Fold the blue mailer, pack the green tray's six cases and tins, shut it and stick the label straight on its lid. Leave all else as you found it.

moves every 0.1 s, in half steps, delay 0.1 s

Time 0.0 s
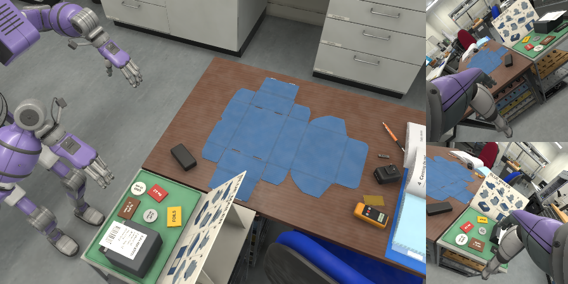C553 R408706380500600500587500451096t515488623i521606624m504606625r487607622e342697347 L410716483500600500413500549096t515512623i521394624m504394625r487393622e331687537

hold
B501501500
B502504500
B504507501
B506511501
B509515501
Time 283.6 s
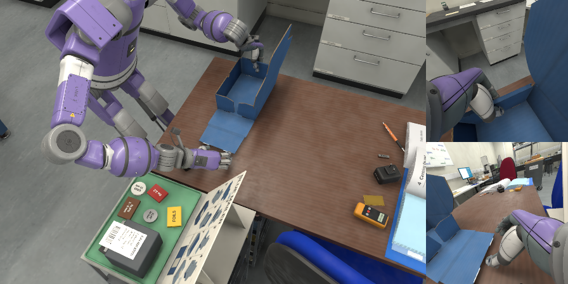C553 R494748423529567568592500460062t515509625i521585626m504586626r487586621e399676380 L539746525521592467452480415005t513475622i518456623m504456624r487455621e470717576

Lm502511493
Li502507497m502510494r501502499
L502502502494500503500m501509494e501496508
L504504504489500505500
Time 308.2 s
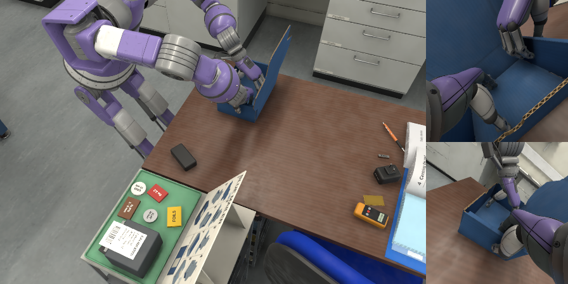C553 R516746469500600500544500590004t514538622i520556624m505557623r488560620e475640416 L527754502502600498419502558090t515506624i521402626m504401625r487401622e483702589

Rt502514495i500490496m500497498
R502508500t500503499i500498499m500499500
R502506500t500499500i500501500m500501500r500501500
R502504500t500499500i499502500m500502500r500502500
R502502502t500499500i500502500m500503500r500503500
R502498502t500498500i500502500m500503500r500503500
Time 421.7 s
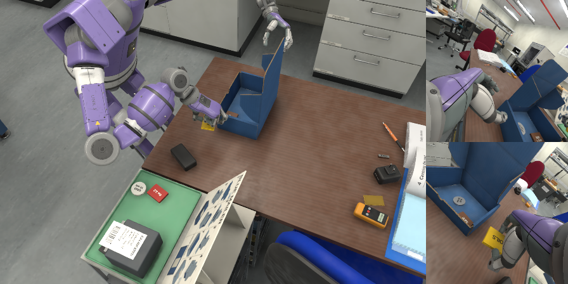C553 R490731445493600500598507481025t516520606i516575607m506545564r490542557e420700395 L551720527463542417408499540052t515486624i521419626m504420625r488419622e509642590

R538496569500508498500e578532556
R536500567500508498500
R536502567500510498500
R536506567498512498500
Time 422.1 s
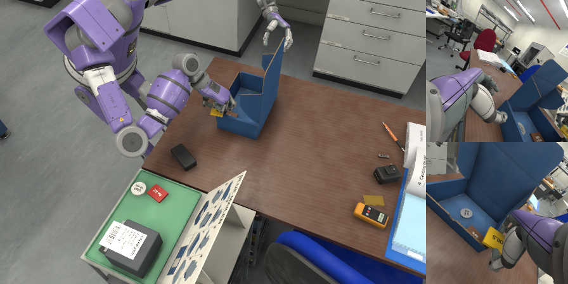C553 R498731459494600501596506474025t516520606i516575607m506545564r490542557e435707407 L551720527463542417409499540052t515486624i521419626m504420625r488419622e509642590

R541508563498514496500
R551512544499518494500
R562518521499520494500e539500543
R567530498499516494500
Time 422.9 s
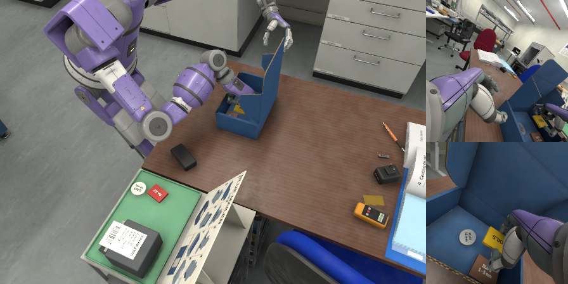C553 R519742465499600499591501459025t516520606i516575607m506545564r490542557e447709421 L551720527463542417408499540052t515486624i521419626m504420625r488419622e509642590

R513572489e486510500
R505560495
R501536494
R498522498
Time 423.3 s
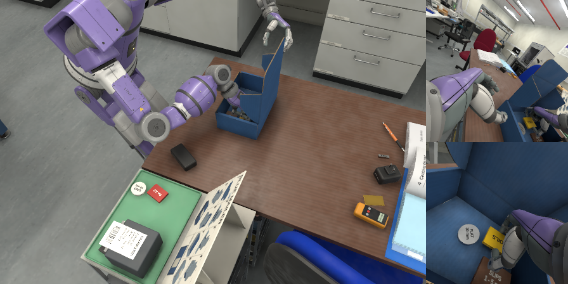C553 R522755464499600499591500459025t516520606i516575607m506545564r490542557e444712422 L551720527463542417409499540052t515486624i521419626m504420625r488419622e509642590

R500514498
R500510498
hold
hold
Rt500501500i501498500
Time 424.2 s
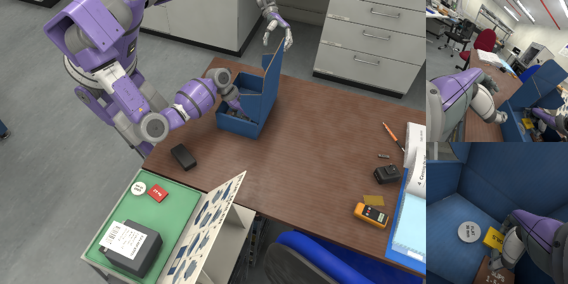C553 R522757463499600499591500459026t516519607i516575608m506545564r490542557e443712422 L551720527463542417409499540052t515486624i521419626m504420625r488419622e509642590

R500490500t500497502i499503501
Rt500495504i499504505m500499504r500499503
Rm500500506r500499505
Rt500497503m500500506r500498506
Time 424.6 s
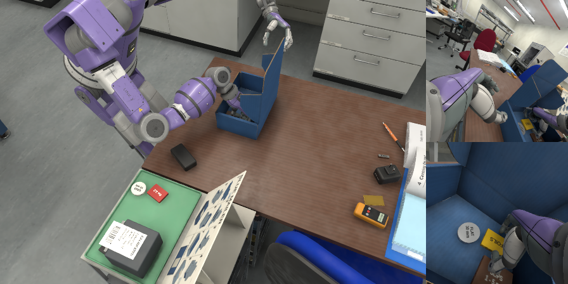C553 R522756463500600499591500459031t515516608i516579609m506544565r490542558e443712422 L551720527463542417409499540052t515486624i521419626m504420625r488419622e509642590

Ri500501501m500500505r500499505
R498492502t500499502i500501501m500499504r500499504
R496462502
R491426505t500499501e515484490
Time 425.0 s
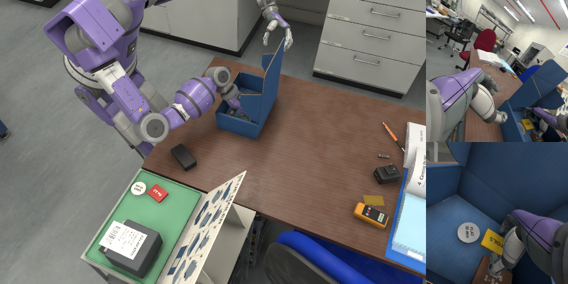C553 R521754463499600499591500459035t515513612i515582612m506544573r490540565e444711421 L551720527463542417409499540052t515486624i521419626m504420625r488419622e509642590

R475412511m500500501
R453416519502500502500
R433432520501494506500
R424450511501486508500e486496478
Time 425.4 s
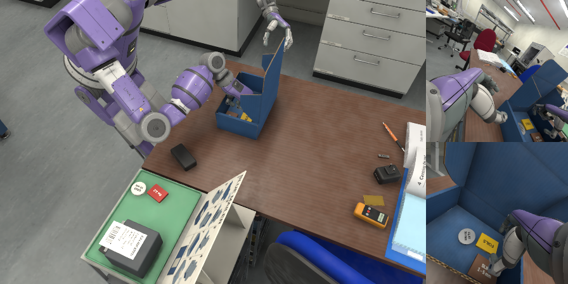C553 R514737466499600500592501460036t515512612i515582613m506543574r490540566e445710420 L551720527463541417409499540052t515486624i521419626m504420625r488419622e509642590

R425470485501480508500
R431482456501478506500
R441492433501482506500
R449498419502484504500e423468416
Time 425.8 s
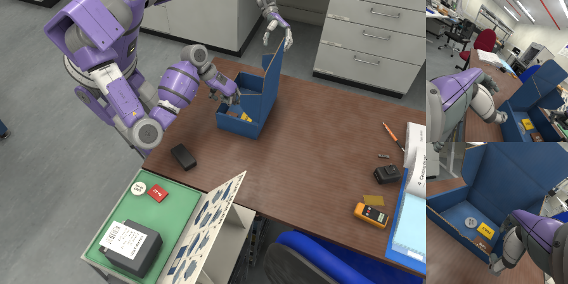C553 R499731461495600500596505473036t515512612i515582613m506543574r490540566e435707408 L551720527463541417409499540052t515486624i521419626m504420625r488419622e509642590

R457500416502480504500
R462502415500474502500
R462506415500468502500
R459510417500464502500
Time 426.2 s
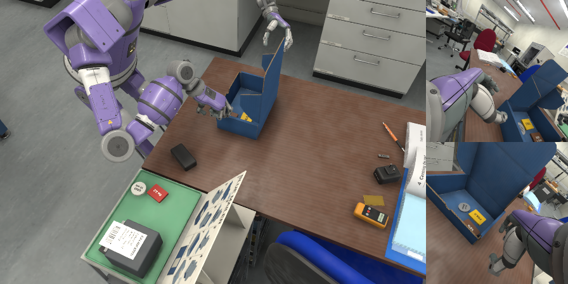C553 R490731444493600499599506488036t515512612i515582613m506543574r490540566e416697391 L551720527463541417409499540052t515486624i521419626m504420625r488419622e509642590

R459512421502462500500
R459514423502462500500
R458514427500462500500
R457514424500462500500
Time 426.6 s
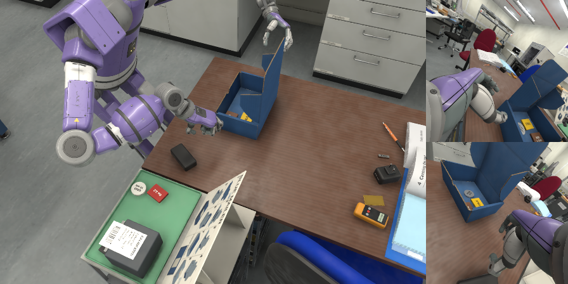C553 R483734430493600498599507512036t515512612i515582613m506543574r490540566e401684383 L551720527463541417409499540052t515486624i521419626m504420625r488419622e509642590

R457512422502462500500
R455512420502462498500
R450514426502462496500
R440520428505462495500
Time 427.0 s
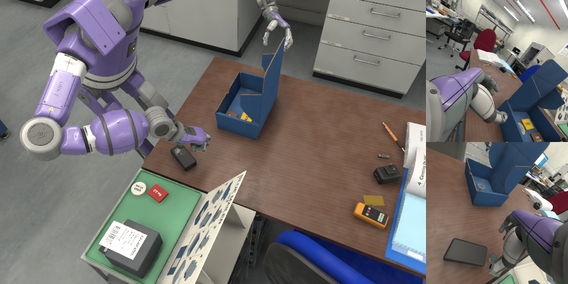C553 R473737412495600496591506542036t515512612i515582613m506543574r490540566e385665380 L551720527463541417409499540052t515486624i521419626m504420625r488419622e509642590

R431526434505462493500
R425532437505462493500
R426538441503466494500
R432544444502472498500
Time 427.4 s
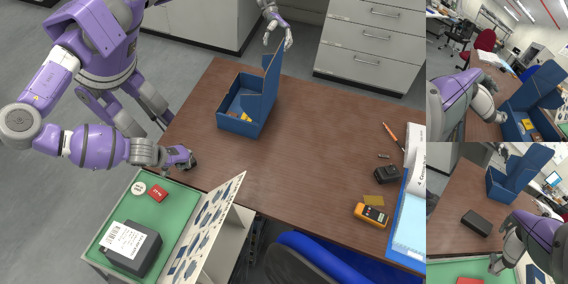C553 R460741400500600498579501562036t515512612i515582613m506543574r490540566e379657381 L551720527463541417409499540052t515486624i521419626m504420625r488419622e509642590

R436552448500476500500
R443552455500478500500
R465534474500486500500
R487512490
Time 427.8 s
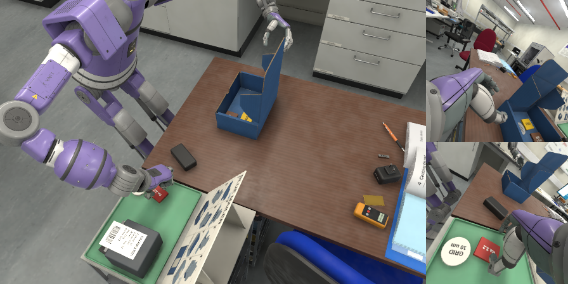C553 R447751389501600499566500575036t515512612i515582613m506543574r490540566e378656381 L551720527463542417409499540052t515486624i521419626m504420625r488419622e509642590

hold
hold
R500508504
R497516506
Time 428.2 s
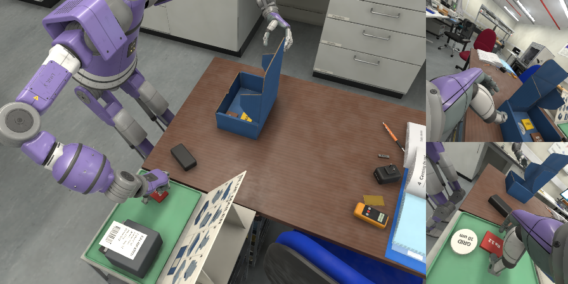C553 R445753388501600499565500576036t515512612i515582613m506543574r490540566e378657381 L551720527463542417409499540052t515486624i521419626m504420625r488419622e509642590

R498520504
R500516502
R500512500
R500508500
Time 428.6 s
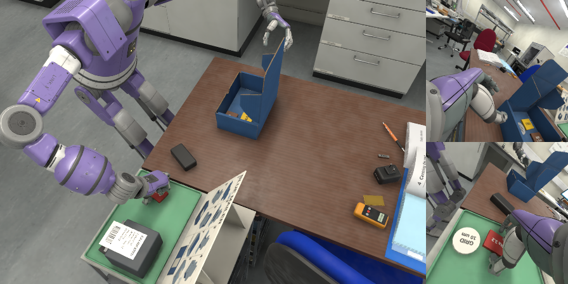C553 R445756388501600499565500576036t515512612i515582613m506543574r490540566e379659381 L551720527463542417409499540052t515486624i521419626m504420625r488419622e509642590

R500508500
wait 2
Rt501505495i501495495
hold
Ri501495496
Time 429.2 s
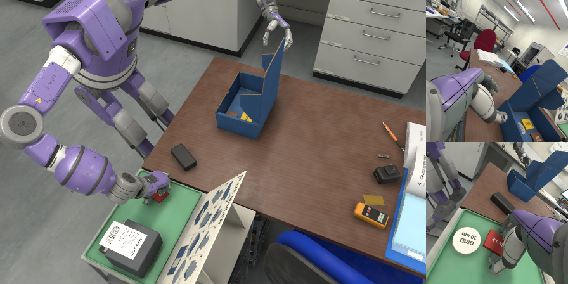C553 R445757388501600499565500576032t515514609i516579610m506543574r490540566e379660381 L551720527463542417409499540052t515486624i521419626m504420625r488419622e509642590

Rt501504498i501496499
Rt501505499i501495500
Rt501505500i501495500
Rt500501500i500499500
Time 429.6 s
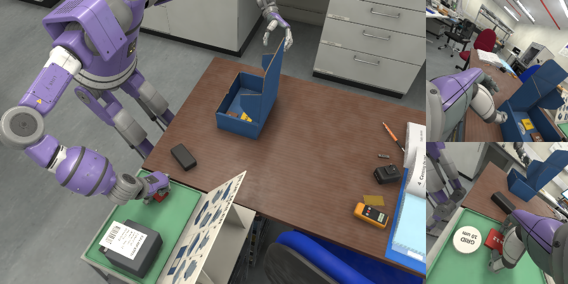C553 R445758388501600499565500576026t516518606i517575608m506543574r490540566e379660381 L551720527463542417409499540052t515486624i521419626m504420625r488419622e509642590

R500502500t500503500i500497499m500500498r500501498
R500504500t500503499m500500497r500500497
R500508500t500505499i500495499m500500497
R500510502t500504499m500500497r500500497
Rm500500497r500500497
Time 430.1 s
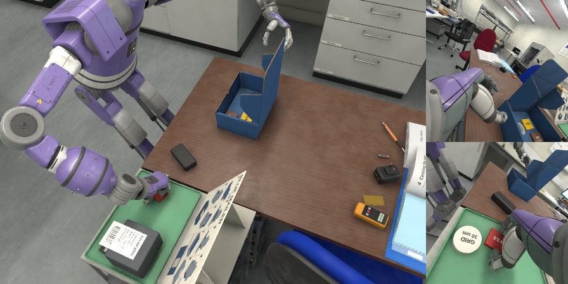C553 R445758388501600499565500576025t516519606i516574607m506543572r490540563e379660381 L551720527463542417409499540052t515486624i521419626m504420625r488419622e509642590

Rm500500497
Rm500500497r500500497
hold
Rm500500497r500501498
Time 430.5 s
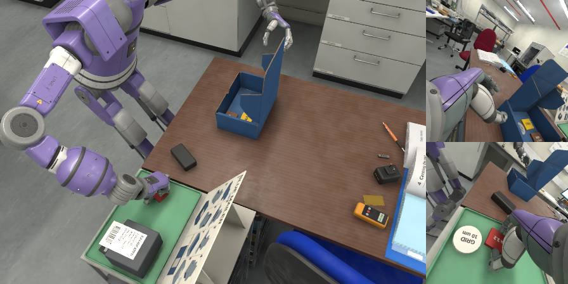C553 R445758388501600499565500576025t516519606i517574607m506544568r490540559e379661381 L551720527463542417409499540052t515486624i521419626m504420625r488419622e509642590

R498504502
R498496502
R498488502m500501499r500501499
R500484500
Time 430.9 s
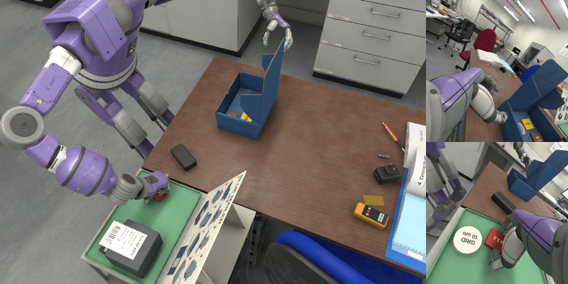C553 R444757389501600499565500576025t516519607i516574608m506544565r490541558e379660381 L551720527463542417409499540052t515486624i521419626m504420625r488419622e509642590

R502480498
R502480498
R500478500
R500478500
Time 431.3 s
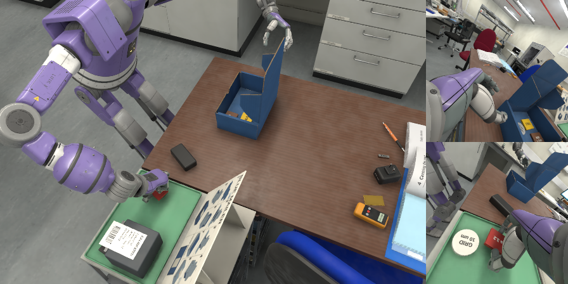C553 R445753388501600499565500576025t516519607i516574608m506544565r490542557e378657381 L551720527463542417409499540052t515486624i521419626m504420625r488419622e509642590

R500482500
hold
hold
hold
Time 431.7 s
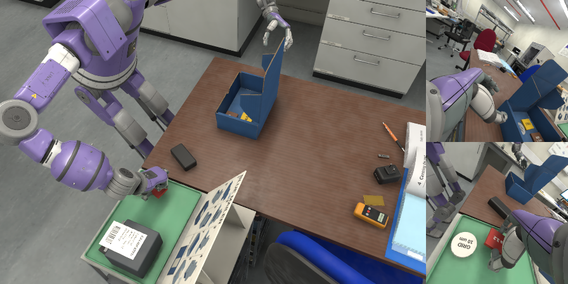C553 R445751388501600499565500576025t516519607i516574608m506544565r490542557e377655381 L551720527463542417409499540052t515486624i521419626m504420625r488419622e509642590

R520482516500508500500
R540466535500514500500
R553460545500516500500
R557462547500518500500
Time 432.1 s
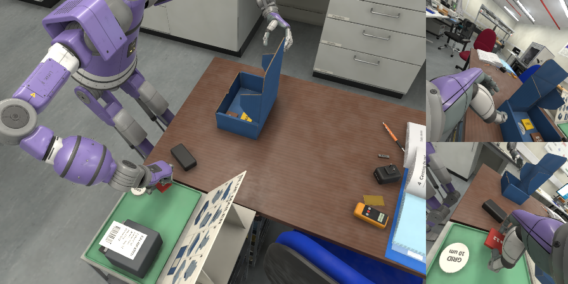C553 R450747393501600499569500572025t516519607i516574608m506545565r490542557e377654381 L551720527463542417409499540052t515486624i521419626m504420625r488419622e509642590

R559468549500522502500
R557474547498526504500
R557478549498528504500
R557480549498530504500
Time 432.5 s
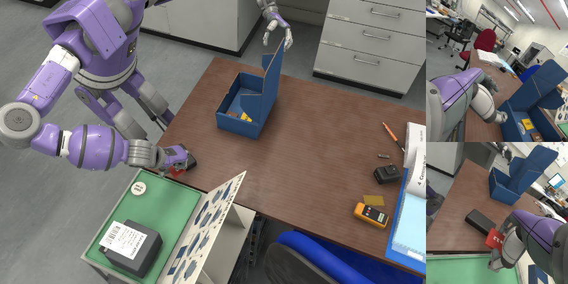C553 R462740403499600498580503560025t516519607i516574608m506545565r490542557e379657381 L551720527463542417409499540052t515486624i521419626m504420625r488419622e509642590

R552482552497532506500e533538496
R552482558498532504500
R549482564498534502500
R544484568498534502500
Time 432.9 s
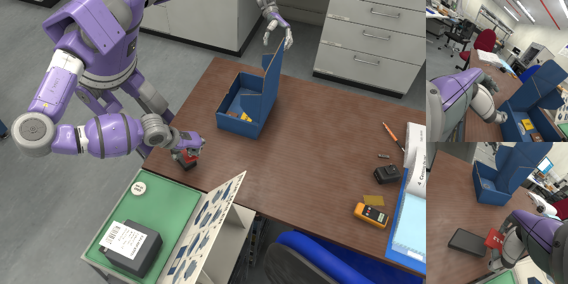C553 R474736416494600497592507538025t516519607i516574608m506545565r490542557e388668380 L551720527463542417408499540052t515486624i521419626m504420625r488419622e509642590

R541482565498536500500
R538484567500536500500
R535488563500534500500
R535490565500534500500e572572525
